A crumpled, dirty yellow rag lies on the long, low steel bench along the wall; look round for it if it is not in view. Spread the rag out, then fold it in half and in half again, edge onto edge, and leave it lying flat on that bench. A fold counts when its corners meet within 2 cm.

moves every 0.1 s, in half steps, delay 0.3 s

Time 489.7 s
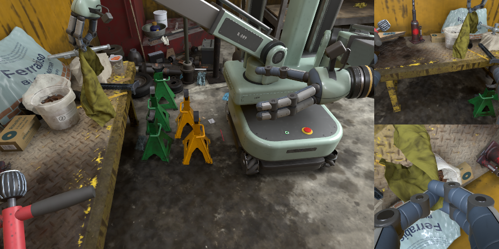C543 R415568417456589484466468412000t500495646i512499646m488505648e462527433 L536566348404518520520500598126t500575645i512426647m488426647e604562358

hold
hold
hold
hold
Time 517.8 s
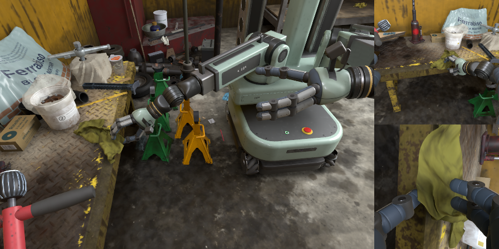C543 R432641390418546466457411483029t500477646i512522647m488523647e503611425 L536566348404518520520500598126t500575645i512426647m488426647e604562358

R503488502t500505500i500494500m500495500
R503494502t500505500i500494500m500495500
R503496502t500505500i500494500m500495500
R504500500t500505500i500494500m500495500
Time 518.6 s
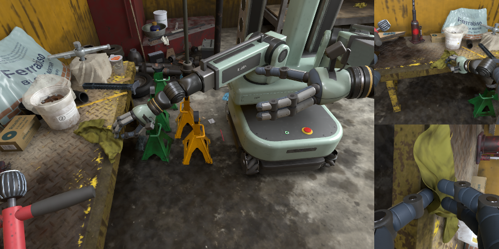C543 R433638390418546466457411483005t500488646i512508647m488512647e504608425 L536566348404518520520500598126t500575645i512426647m488426647e604562358

Rt500507499m500494499
Rt500502499m500492499
Rt500507497i500493497m500494497
Rt500513494i500488495m500490495
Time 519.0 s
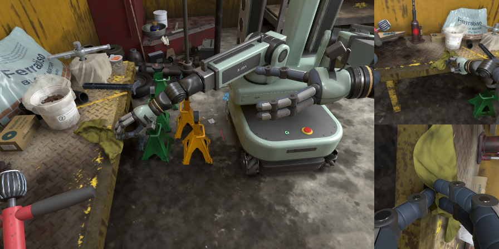C543 R434639390418546466457411483000t500491647i512505648m488508648e504609425 L536566348404518520520500598126t500575645i512426647m488426647e604562358

Rt500519491i500485493m500487493
Rt500520490i500484492m500485493
hold
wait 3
R494470494503498495500
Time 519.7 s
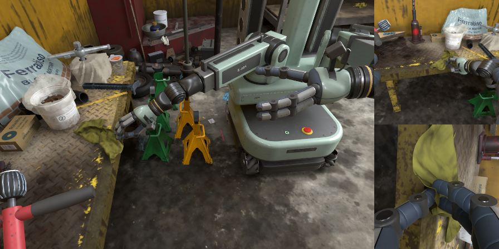C543 R433639390418546466457411483000t500493646i512504648m488506647e504609425 L536566348404518520520500598126t500575645i512426647m488426647e604562358

R485444486506494490500
R475422476507492483500
R468416467508490482500
R461412456509488480500
R455414446509486480500
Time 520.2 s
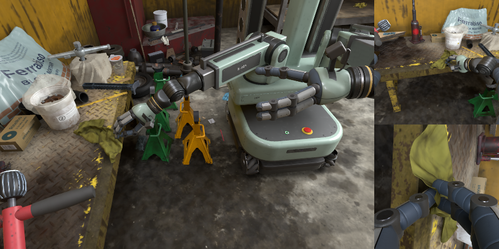C543 R433636390420548465455412481000t500493646i512504648m488506647e503605425 L536566348404518520520500598126t500575645i512426647m488426647e604562358

R450426438509484480500
R448442435511486481500
R445464431508486486500
R445482428504488493500
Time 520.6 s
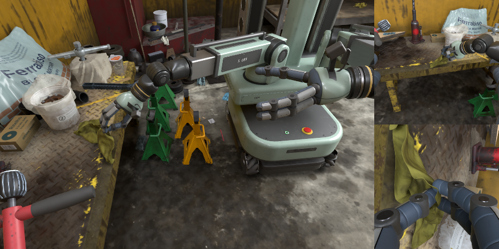C543 R426622383428559464447419474000t500493646i512504648m488506647e491589419 L536566348404518520520500598126t500575645i512426647m488426647e604562358

R443498427501490498500
R441510426500490500500
R444518433500492500500
R451520441500494500500
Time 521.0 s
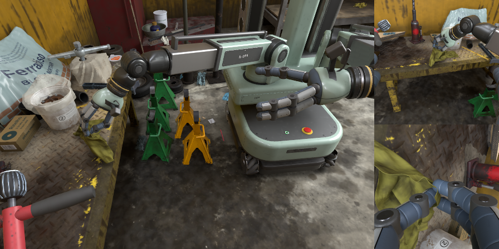C543 R417615372437567461443426465000t500494646i512504648m488506647e477579409 L536566348404518520520500598126t500575645i512426647m488426647e604562358

R469514461
hold
R497500494499498502500
hold
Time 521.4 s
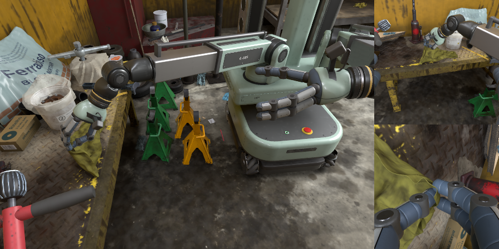C543 R408618360439567459444426462000t500494646i512504648m488506647e466581399 L536566348404518520520500598126t500575645i512426647m488426647e604562358

R500498500
hold
hold
R493502489499500502500
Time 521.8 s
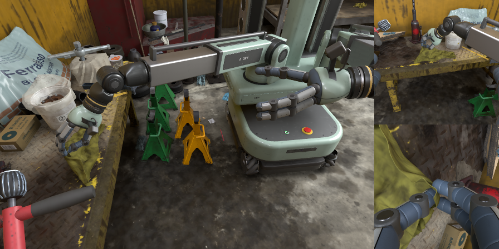C543 R406619357439567458445426462000t500494646i512504648m488506647e464582397 L536566348404518520520500598126t500575645i512426647m488426647e604562358

R484510477498498503500
R474524462496496507500
R469532454493496508500
R467542453492496509500
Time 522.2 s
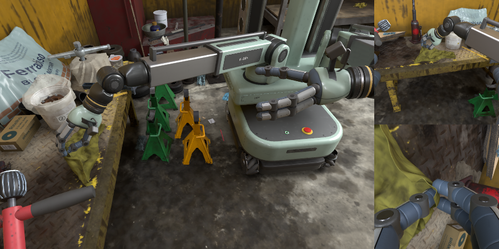C543 R406620357439567457445426462000t500494646i512504648m488506647e464582397 L536566348404518520520500598126t500575645i512426647m488426647e604562358

R470546457492496509500
R475548464494498510500
R479546469494498510500
R484540477495500509500
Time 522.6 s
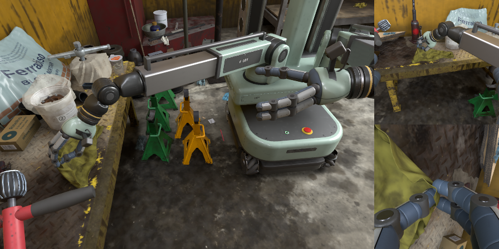C543 R401625350437563454449422463000t500494646i512504648m488506647e459588392 L536566348404518520520500598126t500575645i512426647m488426647e604562358

R487534483494500506500
R494522490
hold
R501500498499500502500
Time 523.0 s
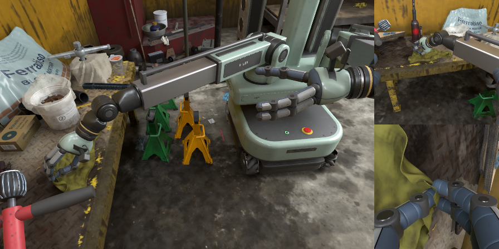C543 R396633344435558451453419465000t500494646i512503648m488506647e457598389 L536566348404518520520500598126t500575645i512426647m488426647e604562358

hold
hold
hold
Rt500513493i500489494m500491495
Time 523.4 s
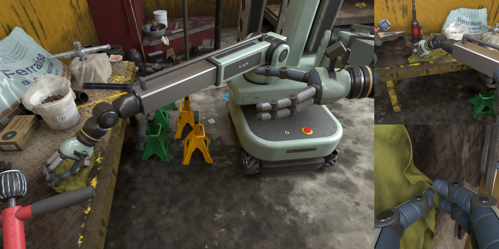C543 R395636343434556450454417467000t500494646i512503648m488506647e456601388 L536566348404518520520500598126t500575645i512426647m488426647e604562358

Rt500495498i500507499m500507499
Rt500475500i500526500m500520500
Rt500469500i500531500m500526501
Rt500473500i500526500m500524501
Rt500481500i500516499m500518500
Rt500482500i500508499m500510499
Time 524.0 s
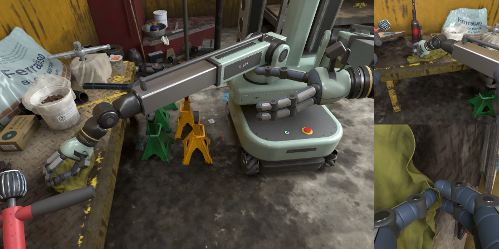C543 R395636343434556450455417467005t500488645i512510647m488511646e457602388 L536566348404518520520500598126t500575645i512426647m488426647e604562358

Rt500481500
Rt500479501
Rt500479502
Rt500478502
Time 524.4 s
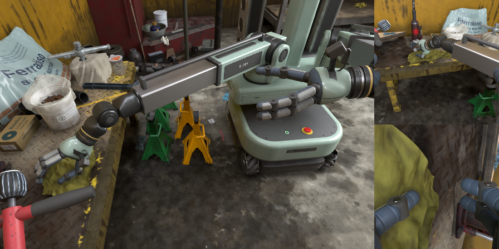C543 R395634343433556450455417467048t500472644i512536647m488536647e457601388 L536566348404518520520500598126t500575645i512426647m488426647e604562358

Rt500477501
Rt500476501
Rt500475501
Rt500474501
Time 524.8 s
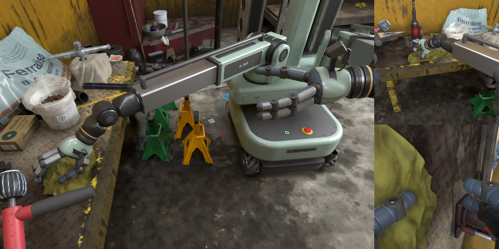C543 R395634343433555450455417467053t500468644i512538647m488538647e456600388 L536566348404518520520500598126t500575645i512426647m488426647e604562358

Rt500473501
R500514500t500473500
R497510498t500472500
R493508496t500472499
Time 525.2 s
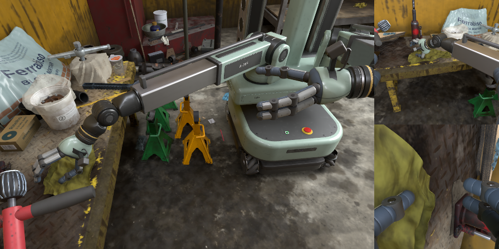C543 R395633343433555450455417467055t500466644i512538647m488538647e456600388 L536566348404518520520500598126t500575645i512426647m488426647e604562358

R492504493499500502500t500472499
R487502490497500505500
R482498487491500511500t500477499
R477490484487500518500t500481499
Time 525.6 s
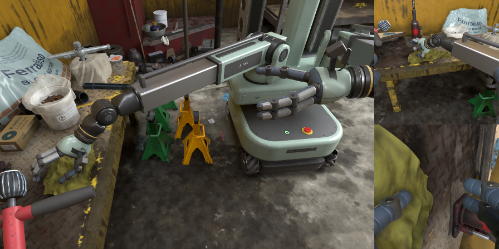C543 R395632343433555450455417467059t500462645i512538647m488538647e456599387 L536566348404518520520500598126t500575645i512426647m488426647e604562358

R478482482484500523500t500485499
R480468483483500525500t500489499
R483452485484500523500t500494500
R487450490487500518500t500502500
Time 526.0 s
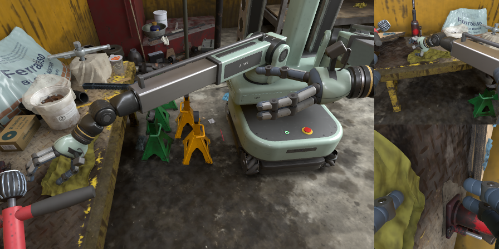C543 R392630341431550448459414470069t500452645i512538647m488538647e455600387 L536566348404518520520500598126t500575645i512426647m488426647e604562358

Rt500514501
R498482499t500516501
Rt500513500
Rt500507500
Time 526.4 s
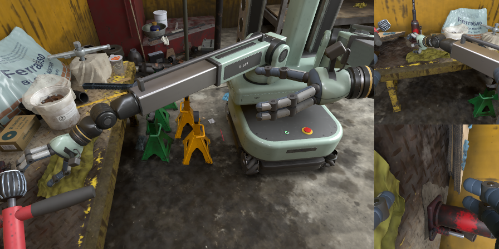C543 R389624338425537445470407478078t500443645i512538647m488538647e455601387 L536566348404518520520500598126t500575645i512426647m488426647e604562358

Rt500504500
R502492501t500495500i500507500m500507500
R505472503500502493500t500486500i500515500m500515500
R510448506497506485500
